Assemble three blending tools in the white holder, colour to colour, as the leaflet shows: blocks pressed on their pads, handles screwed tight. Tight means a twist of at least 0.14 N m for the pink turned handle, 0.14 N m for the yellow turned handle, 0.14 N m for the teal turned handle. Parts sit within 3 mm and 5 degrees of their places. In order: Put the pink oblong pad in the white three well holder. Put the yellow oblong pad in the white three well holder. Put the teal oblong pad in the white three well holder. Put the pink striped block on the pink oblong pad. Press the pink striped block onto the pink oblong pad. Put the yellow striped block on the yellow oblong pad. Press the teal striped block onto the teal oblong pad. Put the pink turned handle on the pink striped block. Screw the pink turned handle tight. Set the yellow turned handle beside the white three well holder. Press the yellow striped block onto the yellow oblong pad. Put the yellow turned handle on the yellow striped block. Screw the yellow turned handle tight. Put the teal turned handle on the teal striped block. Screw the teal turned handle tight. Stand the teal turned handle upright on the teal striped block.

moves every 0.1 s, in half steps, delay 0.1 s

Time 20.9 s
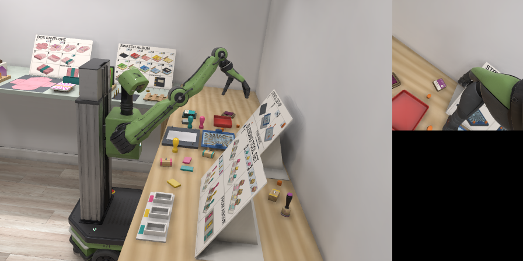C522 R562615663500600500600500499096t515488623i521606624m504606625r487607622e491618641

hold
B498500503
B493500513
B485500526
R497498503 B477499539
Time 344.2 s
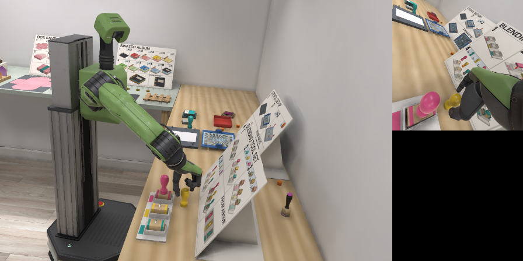C522 R508651487499600500577500563026t515518624i515575625m506543574r490540566e436575505

Rt500504500i500496500m500500501
Ri500496500
Rt500503500i500496500
Rt500503500i500496500
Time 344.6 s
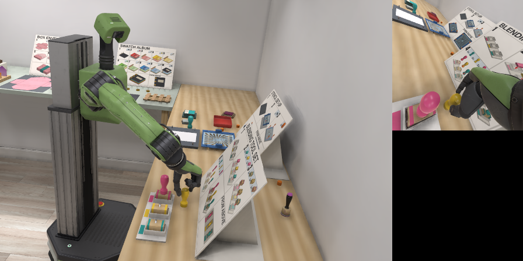C522 R508651487499600500577500563017t515524624i515569625m506543574r490540566e435575505

Rt500503500i500496500
Rt500503500i500496500
Rt500499500i499500500
Rt500504499i500495499m500500499r500500499
Rt500509498i501491497m500500497r500500497
Rt501512497i502488496
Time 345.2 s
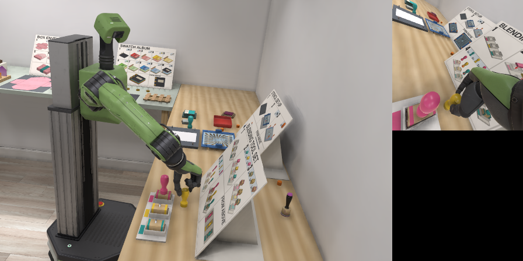C522 R508651487499600500577500563015t515525624i515567625m506543574r490540566e435575505

Ri502489497m500500497r500500497
Rt501513497m500500497r500500497
Rm500500497r500500497
Rm500500497r500500497
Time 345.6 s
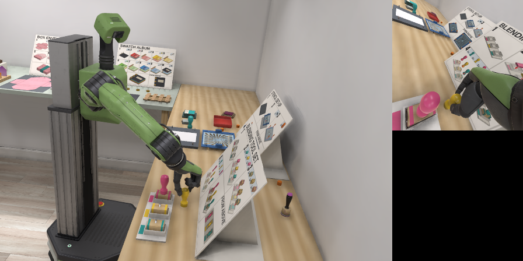C522 R508651487499600500577500563013t515527624i516565625m506543570r490540562e435575505

R501498501i501489497m500500497r500500497
R503486500
R503470500503500500500m500500497r500501497
R503450497504498501500
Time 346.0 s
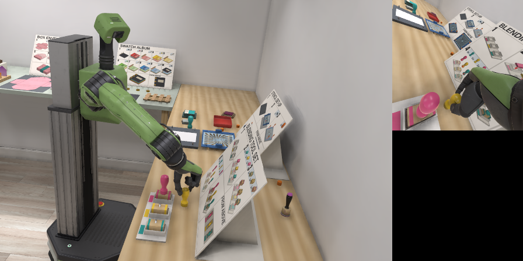C522 R508649487499600501577500563012t515527624i516565625m507543567r490540559e436574505

R501436499501496501500m500500497
R500420506500484503500m500501498r500501499
R494412514499476501500
R493428515499476501500
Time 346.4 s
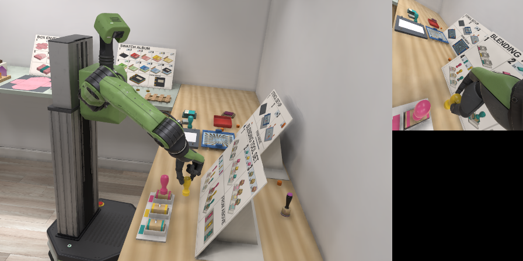C522 R508635487498600502572500569013t515527624i515565625m507544564r490542556e437569508

R491454514499482501500m500501499r499501499
R496478507
hold
hold
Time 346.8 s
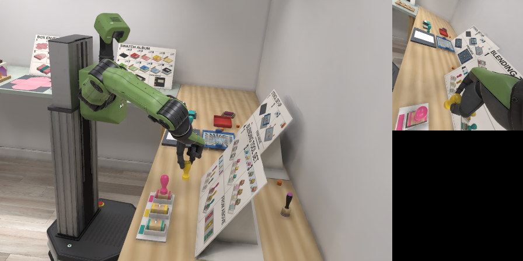C522 R507626489498600501565501576013t515527624i515565625m507545563r489543556e438567510

hold
R499500501 B503500496
B512500483
R500500500 B524499463
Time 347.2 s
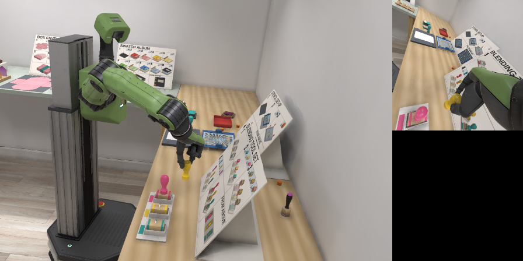C522 R507626489498600501565501576013t515527624i515565625m507545562r489543555e438567510

R503502497 B534498443
R500504494 B540497433
B542497432
B538497438
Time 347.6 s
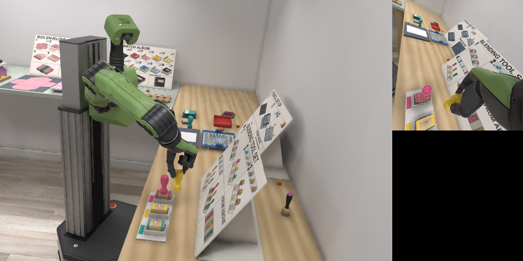C522 R499626471498600501576501565013t515527624i515565625m507545562r489543555e435567503

R500498503500500500500 B530498451
B518499470
R499496504
R500496506
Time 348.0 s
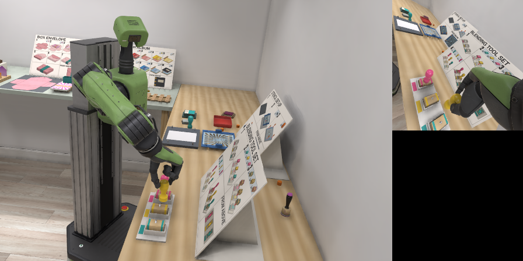C522 R491626457498600502583501556013t515527624i515565625m507545562r489543555e430567496

hold
R503500500
hold
hold
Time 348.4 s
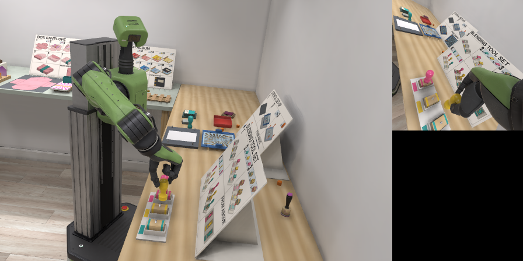C522 R491626458498600502583501556013t515527624i515565625m507545562r489543555e430567496

hold
R500500506500494500500
R498504510499488501500
R497508517499480501500
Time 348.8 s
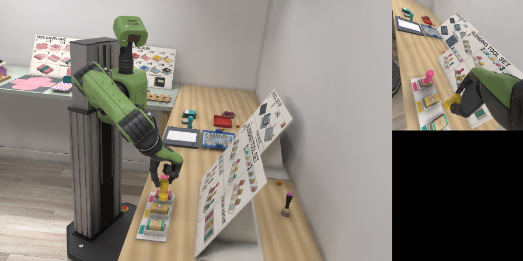C522 R491626459498600501581501558013t515527624i515565625m507545562r489543555e431566496

R495512521497472500500
R494514525499468499500
R492514527500466500500
R492512527500464500500
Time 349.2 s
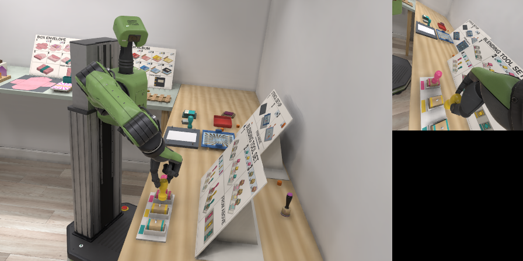C522 R490629463498600500568502573013t515527624i515565625m507545562r489543555e432566496

R495512527501466499500
R494510525501468499500
R494510523501472499500
R495520515503482500500
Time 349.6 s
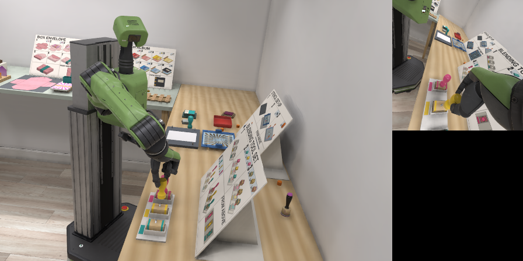C522 R489631468499600500548501587013t515527624i515565625m507545562r489543555e435566497

R498530510
R499530504501500501500
R499524501501504501500
R500514500
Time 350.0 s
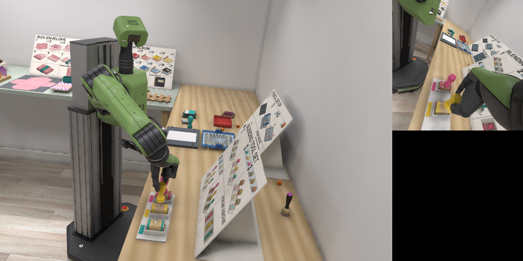C522 R488637470498600501545500590013t515527624i515565625m507545562r489543555e436568496

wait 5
R500498500
hold
hold
R500500500
hold
hold
R500502500
R499504501
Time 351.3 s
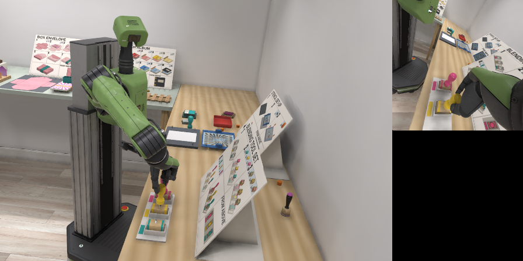C522 R488638470498600501545500589013t515527624i515565625m507545562r489543555e436569496

R499506501501500501500
R500506500
R500504500
R500504500
